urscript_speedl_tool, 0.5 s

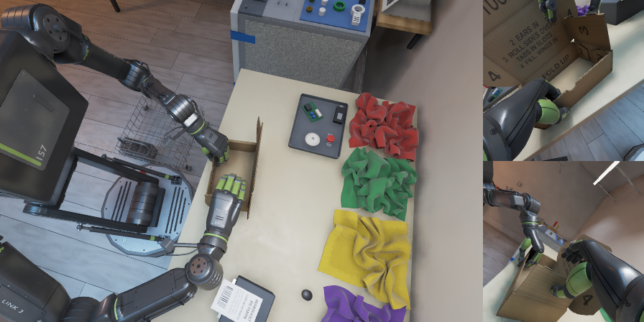R -52 679 179, 14 78 61, 21 -63 75, 65, tips 15 6 125, 21 86 126, 4 86 125, -12 87 122, -28 89 109. L -99 797 314, -2 98 -18, -91 5 40, 0, tips 16 -43 124, 21 -56 125, 5 -53 125, -12 -49 121, -27 -49 108. Base. Camera 1615, -1 93 37, 100 1 0

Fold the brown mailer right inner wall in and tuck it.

speedl(in_tool([-0.006, -0.118, -0.069, 0.07, 0.05, -0.06]), a=5) # right
rq_move(89) # right
set_thumb([0.001, 0.003, 0.000]) # right
set_index([0.000, 0.000, 0.000]) # right
set_middle([0.000, 0.000, 0.000]) # right
set_ring([0.000, 0.000, 0.000]) # right
set_little([0.000, 0.000, 0.000]) # right
speedl(in_tool([0.000, 0.000, 0.000, 0.00, 0.00, 0.00]), a=5) # left
rq_move(255) # left
set_thumb([0.000, 0.000, 0.000]) # left
set_index([0.000, 0.000, 0.000]) # left
set_middle([0.000, 0.000, 0.000]) # left
set_ring([0.000, 0.000, 0.000]) # left
set_little([0.000, 0.000, 0.000]) # left
set_base([0.000, 0.000, 0.000])
